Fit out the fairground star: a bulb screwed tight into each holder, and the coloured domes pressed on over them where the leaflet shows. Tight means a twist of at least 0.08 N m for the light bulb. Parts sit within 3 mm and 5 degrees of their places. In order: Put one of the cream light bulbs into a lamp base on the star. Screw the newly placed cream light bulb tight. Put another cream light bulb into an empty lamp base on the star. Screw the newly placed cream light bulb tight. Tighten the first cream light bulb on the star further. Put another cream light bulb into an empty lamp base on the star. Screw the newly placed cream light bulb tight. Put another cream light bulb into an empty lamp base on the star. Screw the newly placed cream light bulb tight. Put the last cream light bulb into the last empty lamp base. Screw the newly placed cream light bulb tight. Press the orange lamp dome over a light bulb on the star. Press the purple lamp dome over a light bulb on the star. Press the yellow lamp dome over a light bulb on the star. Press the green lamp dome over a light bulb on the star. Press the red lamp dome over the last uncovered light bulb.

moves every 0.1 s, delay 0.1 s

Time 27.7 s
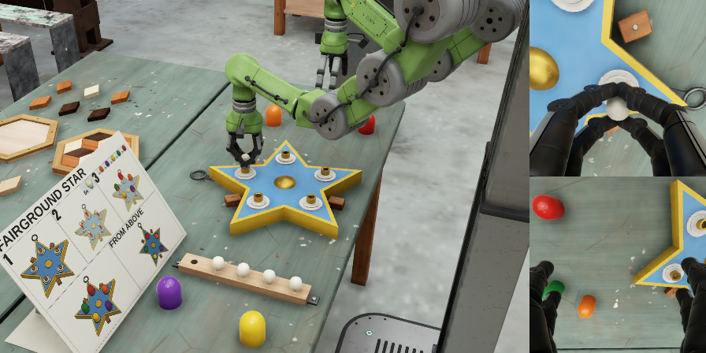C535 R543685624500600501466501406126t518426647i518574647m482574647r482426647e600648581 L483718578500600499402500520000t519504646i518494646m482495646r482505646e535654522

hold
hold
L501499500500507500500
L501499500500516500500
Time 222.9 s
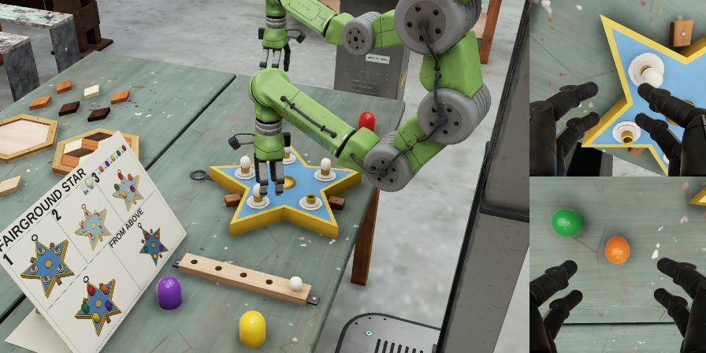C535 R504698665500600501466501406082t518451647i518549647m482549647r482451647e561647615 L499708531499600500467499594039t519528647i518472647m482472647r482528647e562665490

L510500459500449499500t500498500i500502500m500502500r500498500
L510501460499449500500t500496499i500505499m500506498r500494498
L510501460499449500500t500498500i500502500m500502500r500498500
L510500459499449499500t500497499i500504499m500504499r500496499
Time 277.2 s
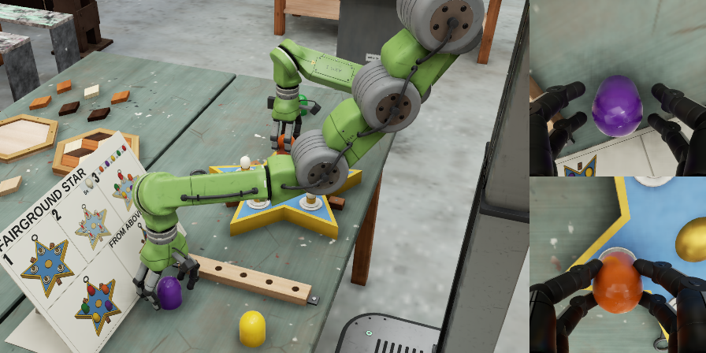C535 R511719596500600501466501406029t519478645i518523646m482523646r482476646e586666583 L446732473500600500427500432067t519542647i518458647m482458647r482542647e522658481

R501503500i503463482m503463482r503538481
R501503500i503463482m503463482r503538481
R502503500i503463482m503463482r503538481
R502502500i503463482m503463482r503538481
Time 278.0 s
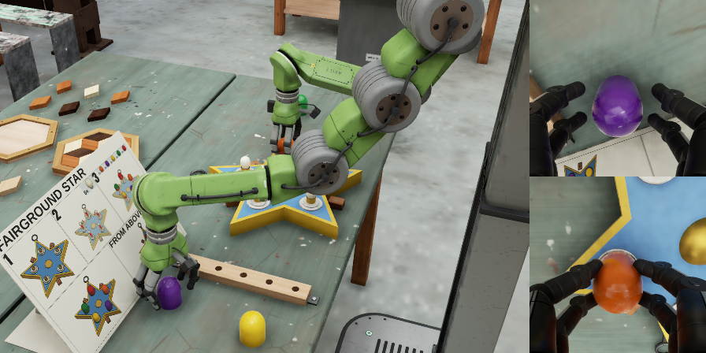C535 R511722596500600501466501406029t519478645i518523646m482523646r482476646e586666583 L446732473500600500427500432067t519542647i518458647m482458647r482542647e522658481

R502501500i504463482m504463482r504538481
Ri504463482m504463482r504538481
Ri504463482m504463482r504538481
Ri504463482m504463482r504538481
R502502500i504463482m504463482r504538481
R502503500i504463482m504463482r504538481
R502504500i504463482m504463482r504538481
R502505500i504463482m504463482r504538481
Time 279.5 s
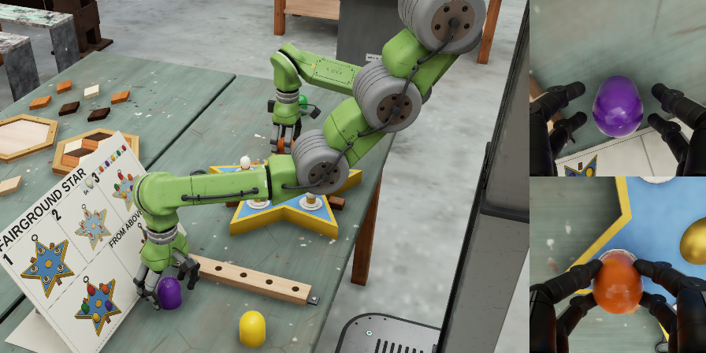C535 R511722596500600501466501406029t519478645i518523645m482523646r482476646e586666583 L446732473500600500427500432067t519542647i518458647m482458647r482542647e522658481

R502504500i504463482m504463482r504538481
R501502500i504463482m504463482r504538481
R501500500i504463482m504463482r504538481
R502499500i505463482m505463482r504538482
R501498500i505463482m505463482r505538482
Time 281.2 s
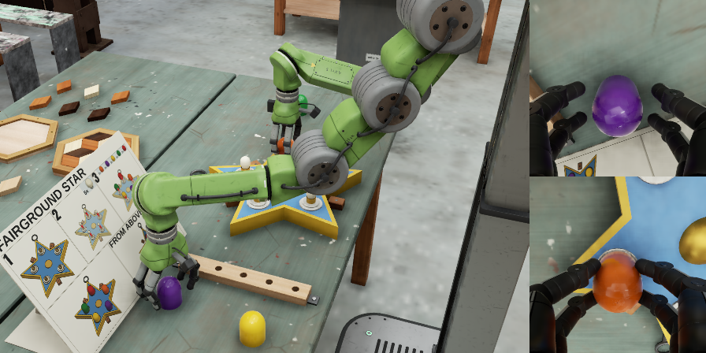C535 R511721596500600501466501406036t520475646i518526646m482526646r482473646e586666583 L446732473500600500427500432067t519542647i518458647m482458647r482542647e522658481

Rt499487500i500513500m500513500r500488500
Rt499481500i500518500m500518500r500481500
Rt499487500i500513500m500513500r500488500
Rt499494500i500506500m500506500r500494500
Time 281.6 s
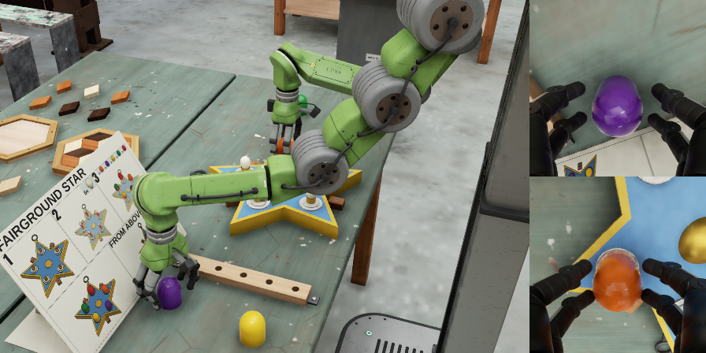C535 R511721596500600501466501406064t519460646i518539646m482539646r482460647e586666583 L446732473500600500427500432067t519542647i518458647m482458647r482542647e522658481

hold
Rr500501500
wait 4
R502500501
hold
hold
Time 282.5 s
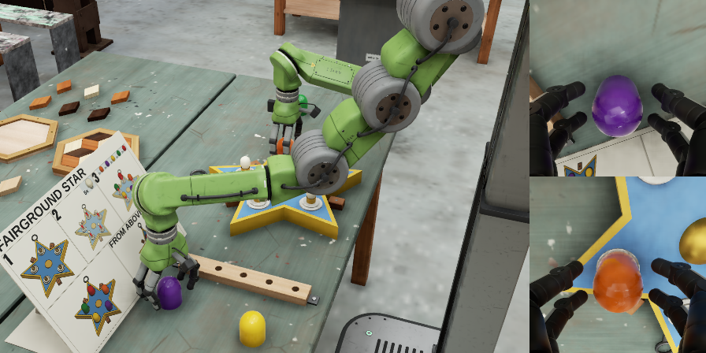C535 R511721596500600501466501406069t518457646i518542646m482542646r482458646e586666583 L446732473500600500427500432067t519542647i518458647m482458647r482542647e522658481

hold
R501496500e499493500 Le497491500
R501493500
R501487500
R501481500
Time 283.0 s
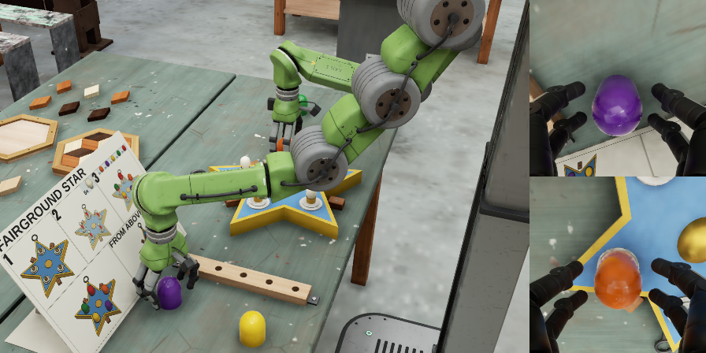C535 R511719596500600501466501406069t518457646i518542646m482542646r482458646e586664583 L446732473500600500427501432067t519542647i518458647m482458647r482542647e522656481

R501474501
R501471504
R503473515
R506479528
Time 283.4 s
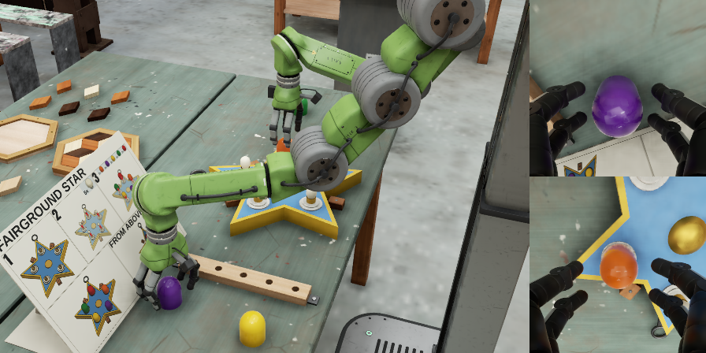C535 R511707599500600501466501406069t518457646i518542646m482542646r482458646e585661583 L446732473500600500427500432067t519542647i518458647m482458647r482542647e522656481

R507487536
R507493539
R507497540
R508499540
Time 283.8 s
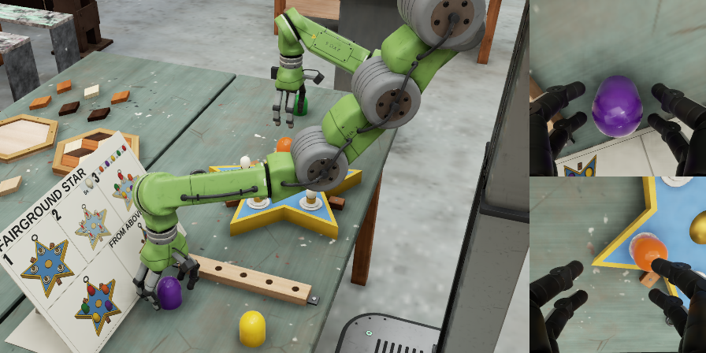C535 R514703613500600500466500406069t518457646i518542646m482542646r482458646e583659587 L446732473500600500427500432067t519542647i518458647m482458647r482542647e522656481

R508499540
R508499540
R508499540
R508500539
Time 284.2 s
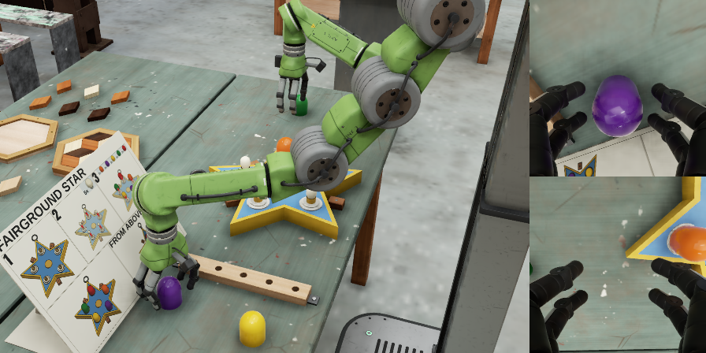C535 R517703633500600500466500406069t518457646i518542646m482542646r482458646e580658593 L446732473500600500427500432067t519542647i518458647m482458647r482542647e522656481

R507500539
R507500539
R508499540
R508499539
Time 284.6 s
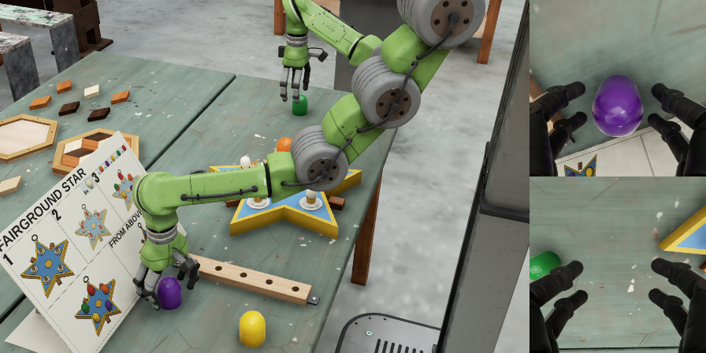C535 R519703649500600500466500406069t518457646i518542646m482542646r482458646e576656601 L446732473500600500427500432067t519542647i518458647m482458647r482542647e522656481

R507499539
R507501539
R508504539
R508508538
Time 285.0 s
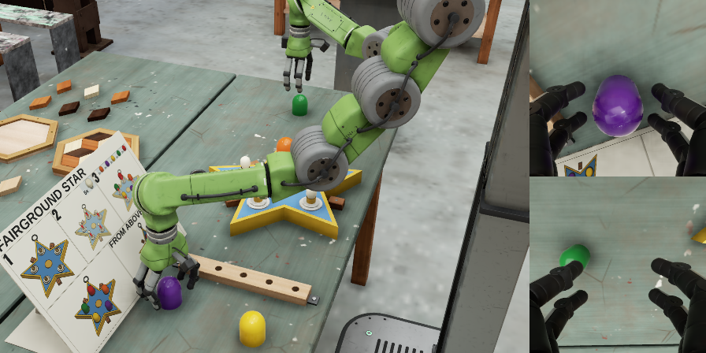C535 R522704666500600500466500406069t518457646i518542646m482542646r482458646e573652612 L446732473500600500427500432067t519542647i518458647m482458647r482542647e522656481

R507516535
R506523529
R504530520
R503534512
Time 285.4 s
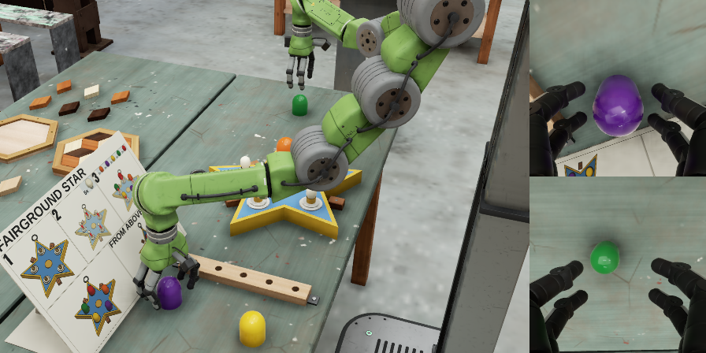C535 R525712681501600500466500406069t518457646i518542646m482542646r482458646e571650620 L446732473500600500427500432067t519542647i518458647m482458647r482542647e522656481

R503535506
R501532501
R500527498
R500520498
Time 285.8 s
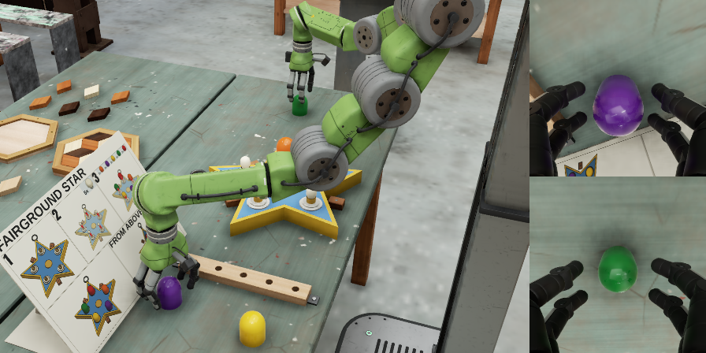C535 R525727683501600500466500406069t518457646i518542646m482542646r482458646e569650623 L446732473500600500427500432067t519542647i518458647m482458647r482542647e522656481

R500513498
R501508499
R501503499
hold
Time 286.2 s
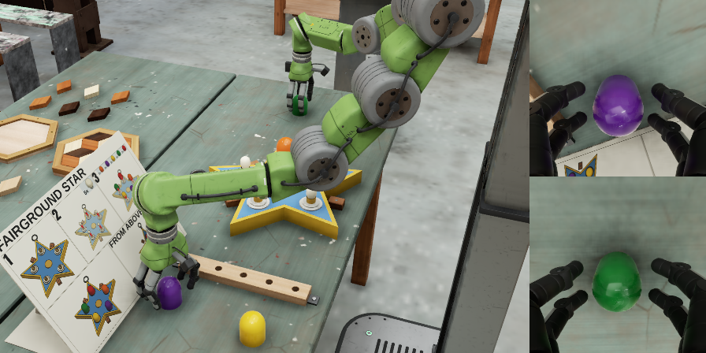C535 R525733683500600501466501406069t518457646i518542646m482542646r482458646e569650623 L446732473500600500427500432067t519542647i518458647m482458647r482542647e522656481

hold
hold
hold
R500499498
hold
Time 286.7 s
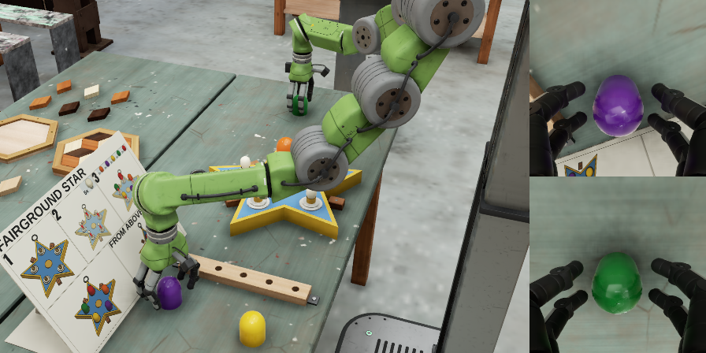C535 R525733683500600501466501406069t518457646i518542646m482542646r482458646e569650623 L446732473500600500427500432067t519542647i518458647m482458647r482542647e522656481

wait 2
Lt500495500i500505500m500505500r500495500
hold
Lt500495500
Lt500495500i500505500m500505500r500495500
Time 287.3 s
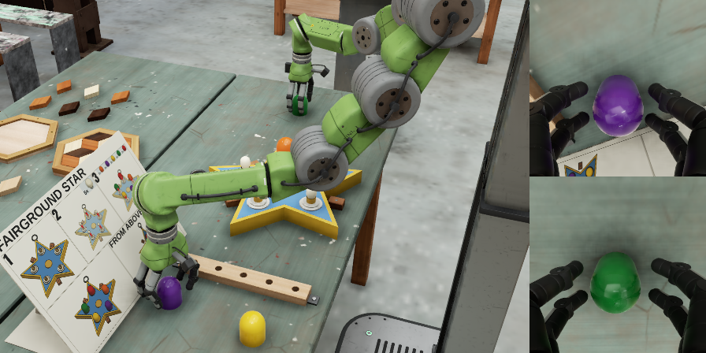C535 R525733683500600501466501406069t518457646i518542646m482542646r482458646e569650623 L446732473500600500427500432058t519537647i518463647m482462647r482538647e522656481

Lt500495500i500505500m500505500r500495500
Lt500495500i500505500m500505500r500495500
Lt500495500i500506500m500505500r500495500
Lt500494500i500506500m500505500r500494500
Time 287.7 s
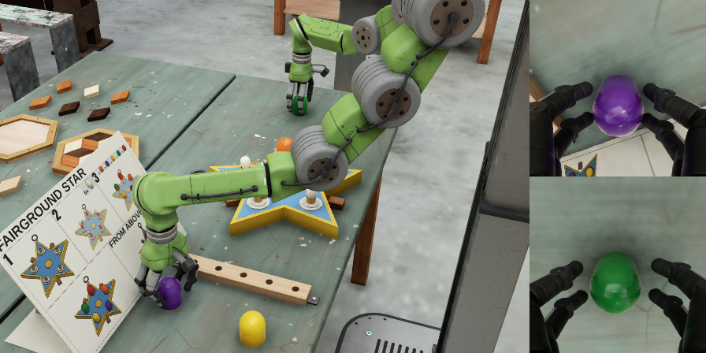C535 R525733683500600501466501406069t518457646i518542646m482542646r482458646e569650623 L446732473500600500427500432048t519532647i518468647m482467647r482533647e522656481

Lt500494500i500506500m500505500r500494500
Lt500494500i500506500m500506500r500494500
Lt500494500i500506500m500506500r500494500
Lt500494500i500501500m500506500r500494500
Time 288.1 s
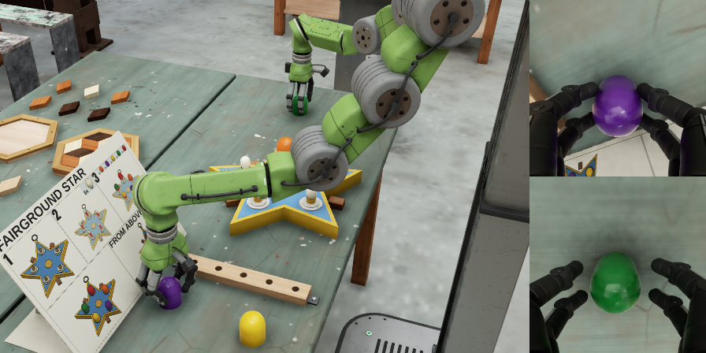C535 R525733683500600501466501406069t518457646i518542646m482542646r482458646e569650623 L446732473500600500427500432036t519525647i518473648m482473647r482527647e522656481

Lt500498499i500503499m500501499r500498499
Lt500489496i500518494m500516495r500483495
Lt500479491i500533486m500531487r500470487
hold
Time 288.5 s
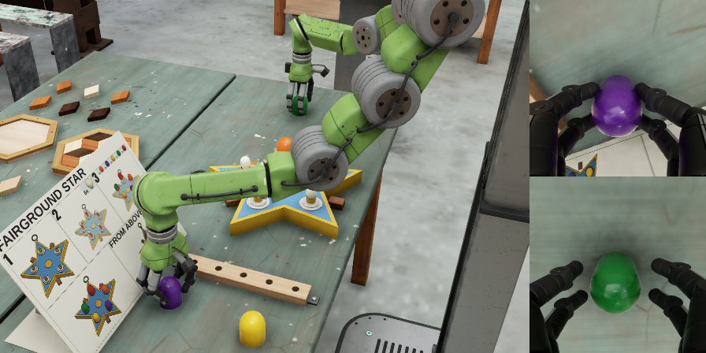C535 R525733683500600501466501406069t518457646i518542646m482542646r482458646e569650623 L446732473500600500427500432032t519523646i518475646m482475646r482525647e522656481

Li500530488r500470488
Lm500528489
hold
Lt499481493
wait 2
L501497500
L501495500
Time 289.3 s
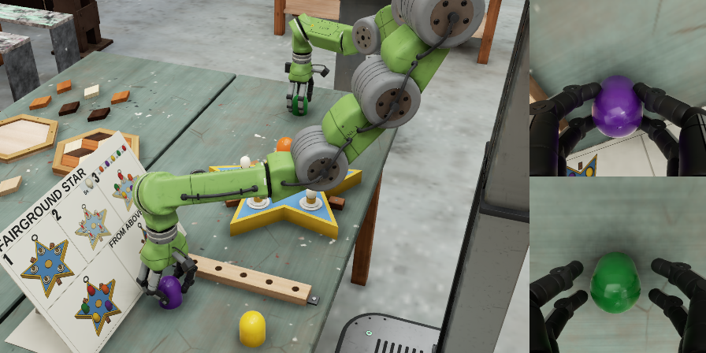C535 R525733683500600501466501406069t518457646i518542646m482542646r482458646e569650623 L446732473500600500427500432030t519522646i518476646m482476646r482525646e522656481

L501493499
L501491499
L501488499
L501485499
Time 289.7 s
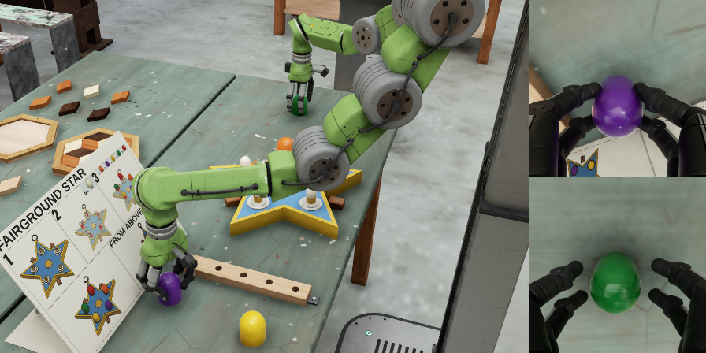C535 R525733683500600501466501406069t518457646i518542646m482542646r482458646e569650623 L446727473500600500427500432030t519522646i518476646m482476646r482525646e523656481

L501484500
L501481500
L501478500
L502475501t499480492i501531487m501530488r501469487
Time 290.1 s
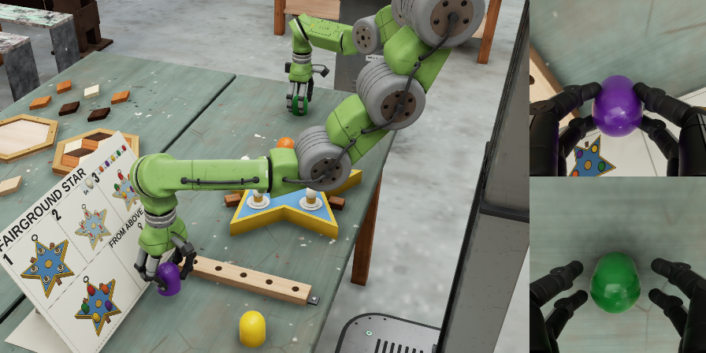C535 R525733683500600501466501406069t518457646i518542646m482542646r482458646e569650623 L446720473500600500427500432030t519522646i518476646m482476646r482525646e523656482

L504473503t499477490i501535484m501533485r501465484
L505471505t499474489i501538482m501537483r501462482
L508470508t499473488i501539480m501538481r501460480
L512471512i501539480m501538481
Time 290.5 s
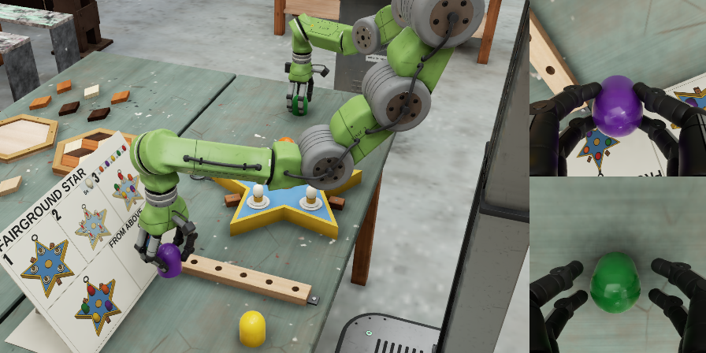C535 R525733683500600501466501406069t518457646i518542646m482542646r482458646e569650623 L448707476499600500427500432029t520522646i518476646m482476646r482524646e525656483

L517473518i501539480m501538481r501461480
L521479523
L525485526
L527491528
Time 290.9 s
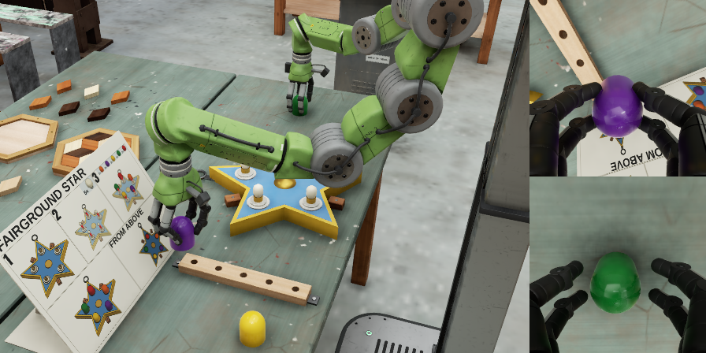C535 R525733683500600501466501406069t518457646i518542646m482542646r482458646e569650623 L457698485499600500427499432029t520521646i518476646m482476646r482524646e532657486

L528496530
L528500531
L528501530
L528501530
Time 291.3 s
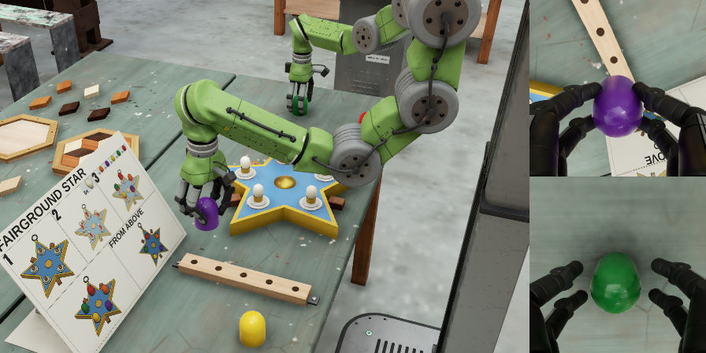C535 R525733683500600501466501406069t518457646i518542646m482542646r482458646e569650623 L468697499499600500427499432029t520521646i518476646m482476646r482524646e542660490

L527501529500500499500t498474488i501539481m501538481r501461480e520499505
Re499498501 L527501529i501539481m501538481r501461480
L528500530t498477490i501536484m501534484r501464483e519496503
Re500502500 L528500530t498481492i501530487m501529488r501470487
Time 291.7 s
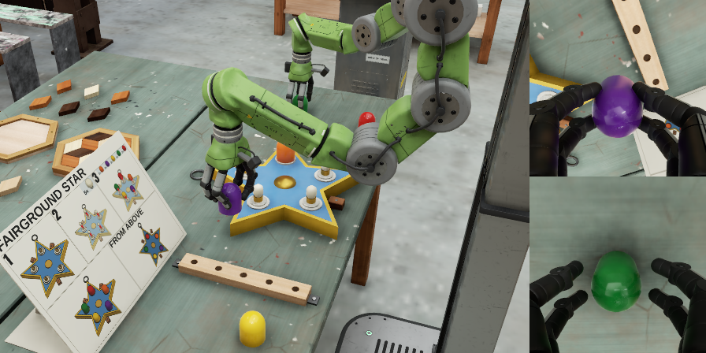C535 R525733683500600500466501406069t518457646i518542646m482542646r482458646e569649623 L480697512500600499427499432029t520521646i518476646m482476646r482524646e551660492

L527499530t498478491i501534485m501533486r501466485e516496501
Re500504500 L528501529t498475489i501538482m501536483r501463482
L527498529t498474488i501540480m501538481r501461480e512497500
Re500503500 L527500529i502539480m502538481r502461480
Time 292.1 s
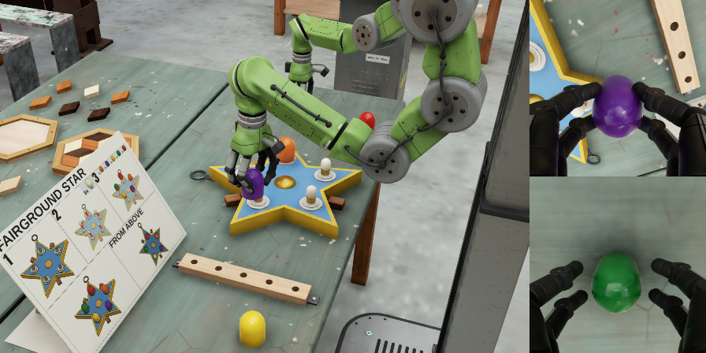C535 R525733683500600500466501406069t518457646i518542646m482542646r482458646e569649623 L492697526500600499427499432029t520521646i518476646m482476646r482524646e558659492

R500497500 L527499529i502539481m502538481r502461480e509496500
Re500502500 L527500528i502539481m502538481r502461480
L527499529i502539481m502538481r502461480
L527500529i502539481m502538481r502461480e503497502
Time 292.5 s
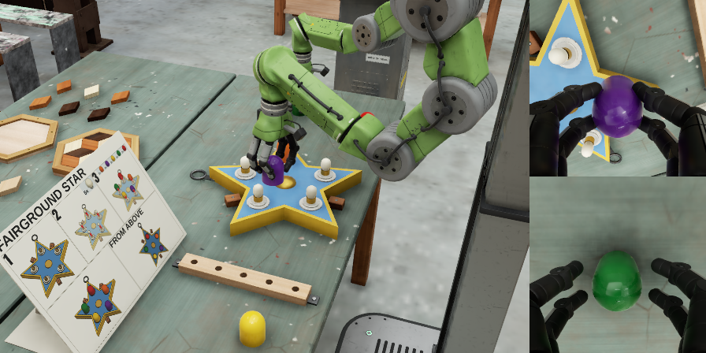C535 R525733683500600501466501406069t518457646i518542646m482542646r482458646e569650623 L505697541500600499427499432029t520521646i518476646m482476646r482524646e561659492

Re499499501 L527499529i502539481m502538481r502461480
L527500529i502539481m502538481r502461480
L527500529i502539481m502538481r502461480
L527499529i502539481m502538481r502461480
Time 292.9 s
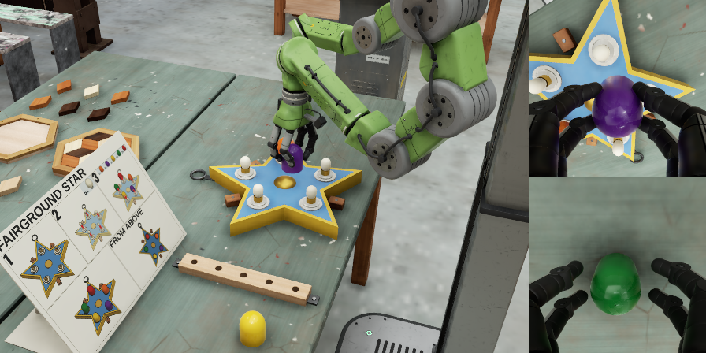C535 R525733683500600501466501406069t518457646i518542646m482542646r482458646e569650623 L517697554500600499427499432029t520521646i518476646m482476646r482524646e561659495

L527500529i502539481m502538481r502461480
L526500529i502539481m502538481r502461480
L526500528i502539481m502538481r502461480
L525502526i502539481m502537481r502461480
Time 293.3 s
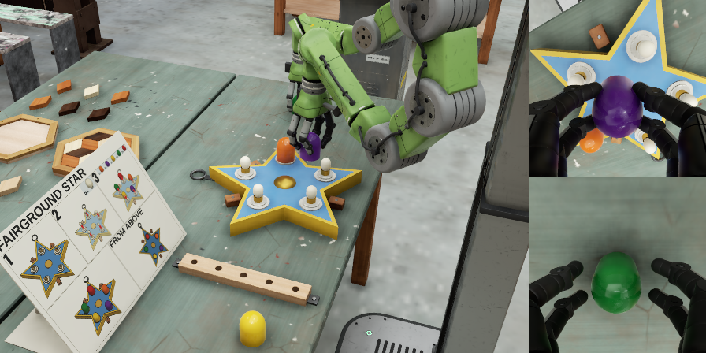C535 R525733683500600501466501406069t518457646i518542646m482542646r482458646e569650623 L527697566500600499427499432029t520521646i518476646m482476646r482524646e561659500

L524504524i502539481m502537481r502461480
L520509520i502539481m502537481r502461480
L515515515i502538481m502537481r502461480
L510519509i502538481m502537481r502461480
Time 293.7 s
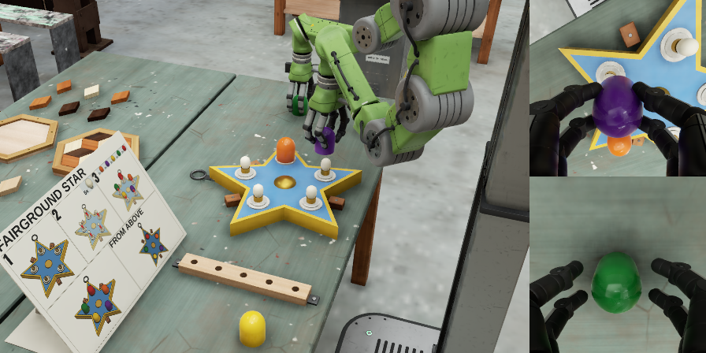C535 R525733683500600501466501406069t518457646i518542646m482542646r482458646e569650623 L536703576500600499427499432029t520521646i518477646m482477646r482524646e561661505

L504521502i502538481m502537482r502461480
L501522499i503538481m503537482r503461480
L500520498i503538481m503537481r503461480
L500516498t497474488i503538481m503537481r503461480
